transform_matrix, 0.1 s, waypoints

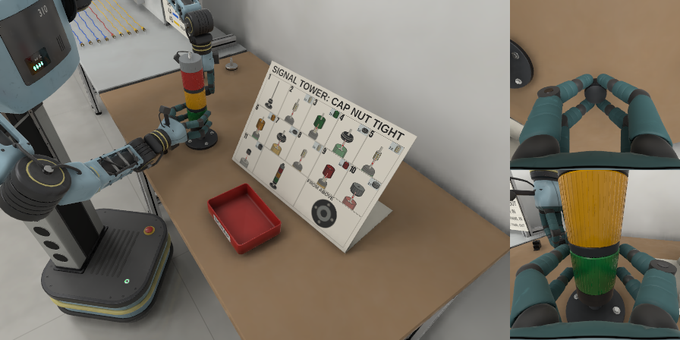R 437 108 96, 48 88 0, 88 -48 0, 61, tips 18 -39 131, 19 38 131, -19 39 131, -19 -38 131. L 419 285 76, 0 -1 -100, -20 98 -1, 4, tips 19 10 131, 19 -10 130, -19 -8 130, -19 9 130. Base. Camera 724 -710 691, -10 71 -70, 99 14 0
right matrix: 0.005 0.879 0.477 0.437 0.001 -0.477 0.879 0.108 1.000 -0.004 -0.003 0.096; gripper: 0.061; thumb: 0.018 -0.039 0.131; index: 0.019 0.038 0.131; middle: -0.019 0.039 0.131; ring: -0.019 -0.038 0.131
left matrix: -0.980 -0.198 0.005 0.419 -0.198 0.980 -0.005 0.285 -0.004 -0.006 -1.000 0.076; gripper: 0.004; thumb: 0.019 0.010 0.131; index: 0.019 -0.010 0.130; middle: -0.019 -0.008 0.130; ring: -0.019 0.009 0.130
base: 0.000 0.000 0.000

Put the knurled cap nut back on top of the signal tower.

right matrix: 0.005 0.879 0.477 0.437 0.002 -0.477 0.879 0.108 1.000 -0.003 -0.004 0.097; gripper: 0.077; thumb: 0.018 -0.047 0.131; index: 0.019 0.046 0.131; middle: -0.019 0.047 0.131; ring: -0.019 -0.047 0.131
left matrix: -0.980 -0.199 0.001 0.420 -0.199 0.980 -0.003 0.275 0.000 -0.003 -1.000 0.175; gripper: 0.000; thumb: 0.019 0.007 0.129; index: 0.019 -0.004 0.128; middle: -0.019 -0.002 0.128; ring: -0.019 0.004 0.128
base: 0.000 0.000 -0.001
